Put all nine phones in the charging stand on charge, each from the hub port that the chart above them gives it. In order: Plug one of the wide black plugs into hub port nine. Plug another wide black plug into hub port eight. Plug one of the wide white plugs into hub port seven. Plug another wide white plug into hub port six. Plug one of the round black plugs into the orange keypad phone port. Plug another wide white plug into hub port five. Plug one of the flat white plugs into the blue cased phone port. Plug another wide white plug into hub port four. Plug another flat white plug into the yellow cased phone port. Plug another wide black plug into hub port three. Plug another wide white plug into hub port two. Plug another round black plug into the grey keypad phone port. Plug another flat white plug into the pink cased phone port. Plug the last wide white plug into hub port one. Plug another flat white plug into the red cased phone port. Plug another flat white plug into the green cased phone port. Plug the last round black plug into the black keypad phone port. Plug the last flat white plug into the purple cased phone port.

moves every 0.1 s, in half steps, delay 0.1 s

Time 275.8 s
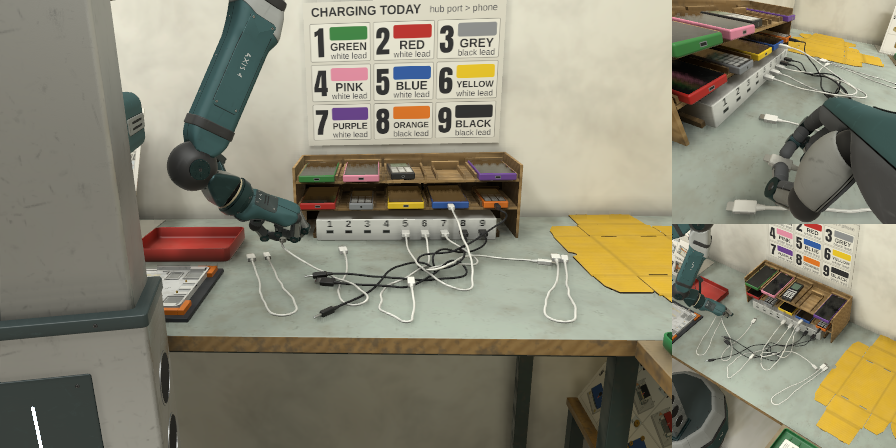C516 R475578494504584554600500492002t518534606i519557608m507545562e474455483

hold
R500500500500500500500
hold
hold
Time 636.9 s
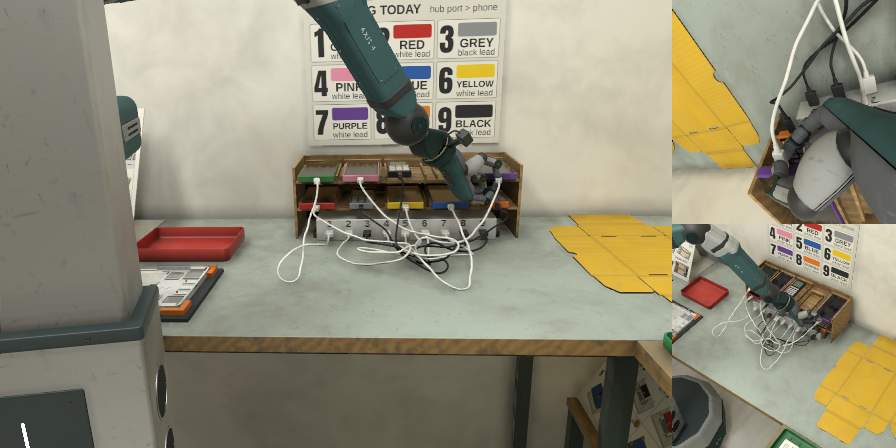C516 R578556515593502537494599510000t519536606i519555608m506545563e479458471

hold
R503498506500500500500
R503498503
R503498500
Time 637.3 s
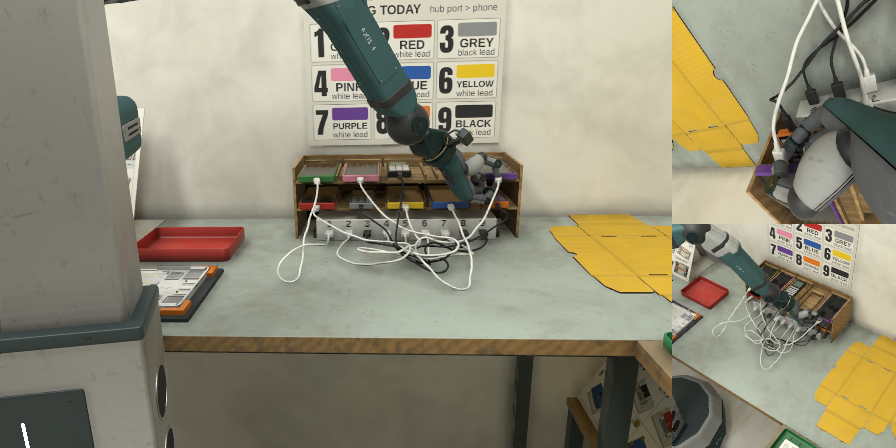C516 R578556515593502538494599510000t519536606i519555608m506545563e479459471

hold
hold
R503498500
R504498498
R506498500
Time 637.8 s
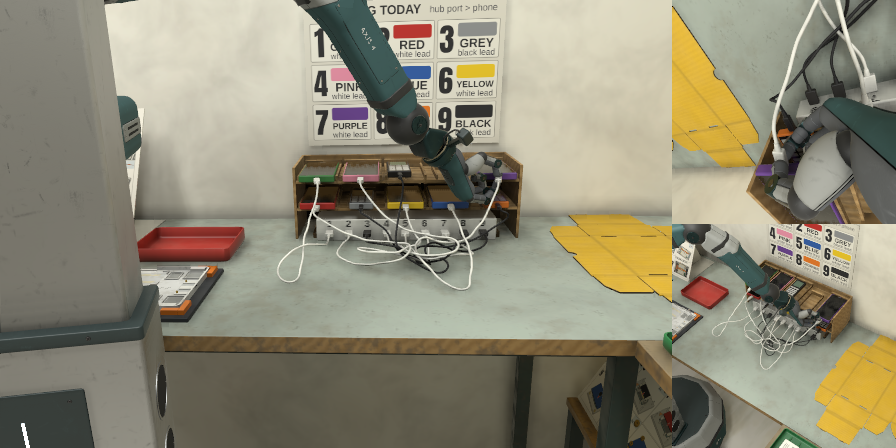C516 R578556515593502537494599510000t519536606i519555608m506545563e479458471

hold
hold
hold
hold
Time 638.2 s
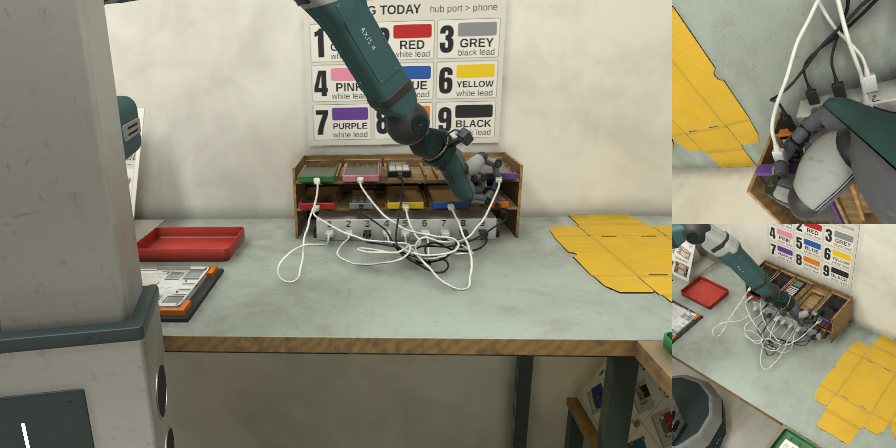C516 R578556515593502537494599509000t518536606i519555608m506545563e479459471

R504500498t500510495i502490494
Rt501500500i500499500
R501500499t500498500i500502500
R503500497t500495501i499504500
